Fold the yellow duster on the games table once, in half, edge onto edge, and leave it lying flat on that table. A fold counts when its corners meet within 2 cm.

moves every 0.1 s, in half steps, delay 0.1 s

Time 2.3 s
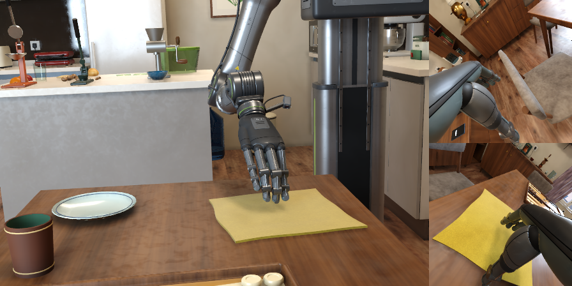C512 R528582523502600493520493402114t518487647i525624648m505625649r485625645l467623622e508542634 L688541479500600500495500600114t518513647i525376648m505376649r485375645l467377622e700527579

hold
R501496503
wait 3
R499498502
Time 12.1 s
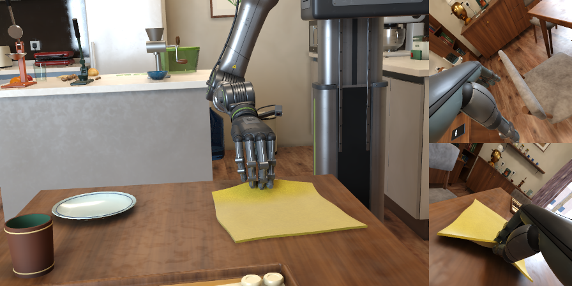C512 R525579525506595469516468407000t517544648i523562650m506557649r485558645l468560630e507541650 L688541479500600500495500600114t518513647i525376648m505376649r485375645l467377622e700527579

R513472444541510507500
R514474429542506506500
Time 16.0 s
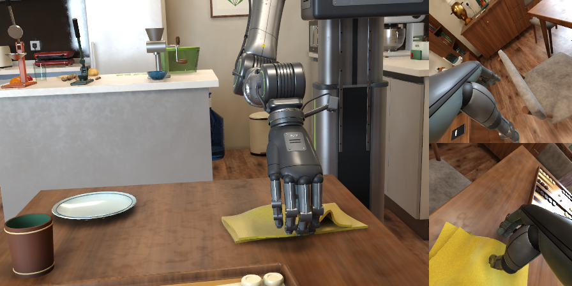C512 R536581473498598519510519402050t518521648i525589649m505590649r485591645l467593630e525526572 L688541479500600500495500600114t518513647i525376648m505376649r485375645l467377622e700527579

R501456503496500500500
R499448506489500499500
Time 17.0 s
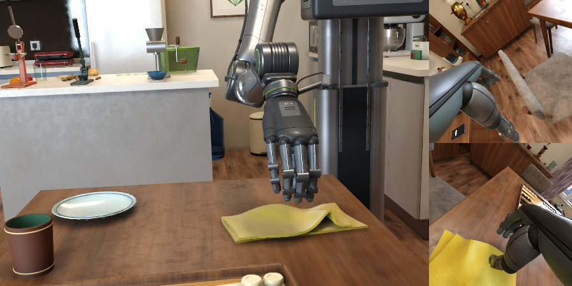C512 R536568475500600501510502401050t518521648i525589649m505590649r485591645l467593630e520531582 L688541479500600500495500600114t518513647i525376648m505376649r485375645l467377622e700527579

hold
R512498513498486499500
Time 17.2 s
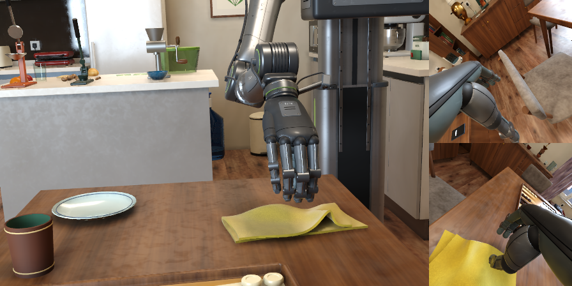C512 R536568475500600502510502401050t518521648i525589649m505590649r485591645l467593630e520531582 L688541479500600500495500600114t518513647i525376648m505376649r485375645l467377622e700527579

R520498522498474499500
R527498531496462498500
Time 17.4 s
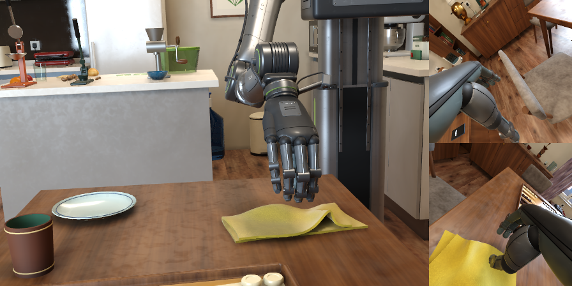C512 R537568475500600501514501401050t518521648i525589649m505590649r485591645l467593630e519531583 L688541479500600500495500600114t518513647i525376648m505376649r485375645l467377622e700527579

R530500533496458498500
R528500532496454498500
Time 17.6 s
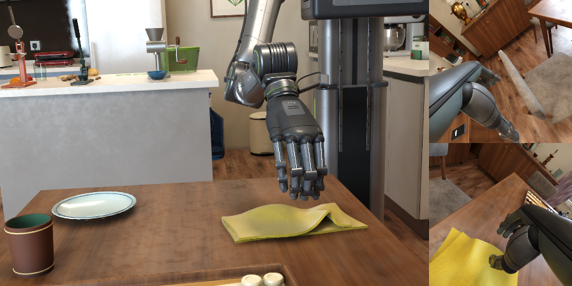C512 R539568477500600501522501402050t518521648i525589649m505590649r485591645l467593630e519532584 L688541479500600500495500600114t518513647i525376648m505376649r485375645l467377622e700527579

R528502528496454498500
R525502526498454499500
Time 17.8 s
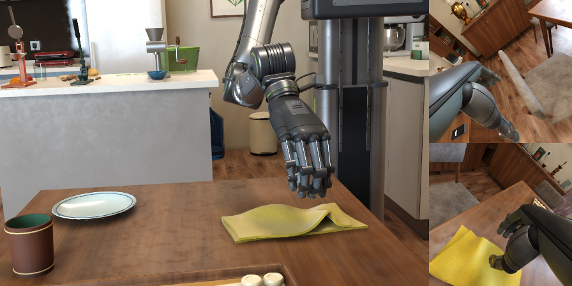C512 R541568480500600499534499406050t518521648i525589649m505590649r485591645l467593630e518532586 L688541479500600500495500600114t518513647i525376648m505376649r485375645l467377622e700527579

R522504522498454499500
R519506521499452497500
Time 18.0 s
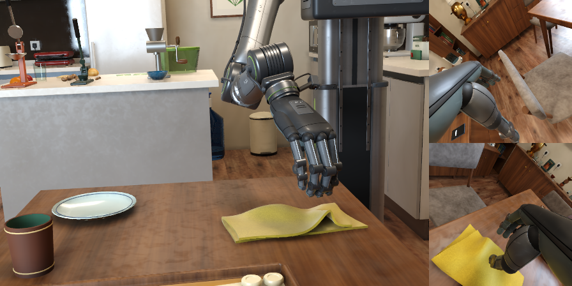C512 R544568482500600498547498412050t518521648i525589649m505590649r485591645l467593630e517532586 L688541479500600500495500600114t518513647i525376648m505376649r485375645l467377622e700527579

R518506518499452497500
R517508515499454497500
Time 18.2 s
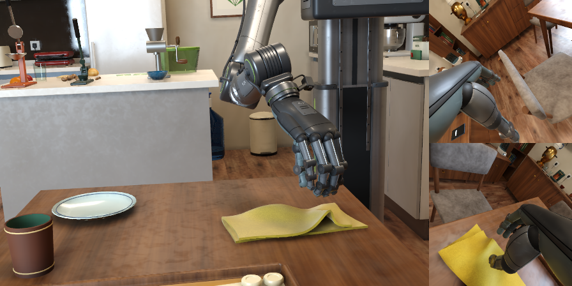C512 R545569483500600498559498419050t518521648i525589649m505590649r485591645l467593630e516532586 L688541479500600500495500600114t518513647i525376648m505376649r485375645l467377622e700527579

R513508513499454497500
R511508510498454499500
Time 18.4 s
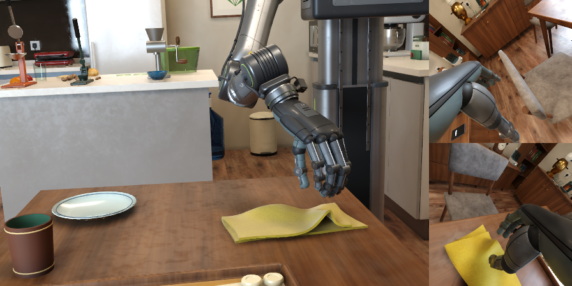C512 R547570485501600498570497428050t518521648i525589649m505590649r485591645l467593630e515531585 L688541479500600500495500600114t518513647i525376648m505376649r485375645l467377622e700527579

R509510509500454500500
R505514507500454500500
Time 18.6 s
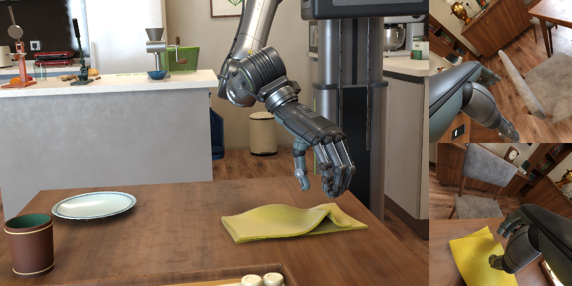C512 R548571486502600498579497438050t518521648i525589649m505590649r485591645l467593630e515530583 L688541479500600500495500600114t518513647i525376648m505376649r485375645l467377622e700527579

R504516504501456498500
R503524504501462498500
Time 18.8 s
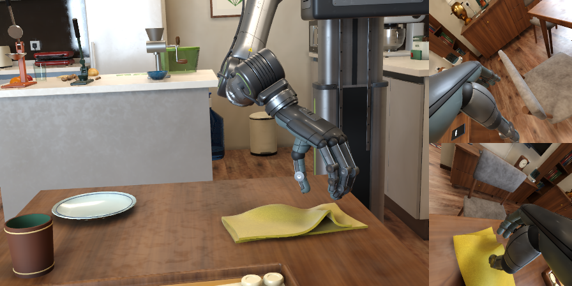C512 R548572486502600498586497450050t518521648i525589649m505590649r485591645l467593630e515528580 L688541479500600500495500600114t518513647i525376648m505376649r485375645l467377622e700527579

R502534501500468500500
R500542500500474500500
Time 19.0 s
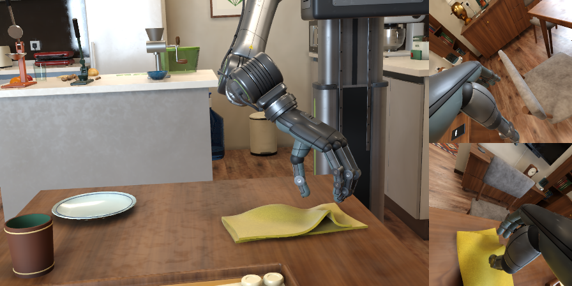C512 R549574486503600498592497461050t518521648i525589649m505590649r485591645l467593630e516526577 L688541479500600500495500600114t518513647i525376648m505376649r485375645l467377622e700527579

R500542500500482500500
R500528500500490500500
